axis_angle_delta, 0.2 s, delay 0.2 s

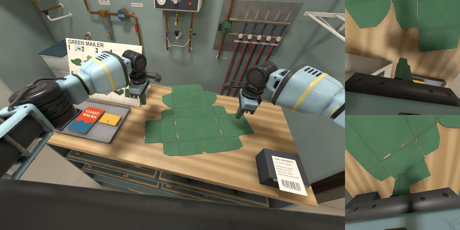R 564 -241 941, 0 2 -100, 99 -13 -1, 0. L 616 198 935, -1 -2 -100, -99 13 1, 0. Base. Head 6 49. Camera 127 8 1413, 66 7 -75, 10 -100 0

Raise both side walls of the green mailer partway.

right position: 1.0 2.2 -3.0; rotation: -0.91 -0.42 0.06 1.4; gripper: 0.0
left position: 1.4 -2.5 -3.2; rotation: 0.89 -0.46 -0.04 1.7; gripper: 0.0
base: 0.0 0.0 0.0
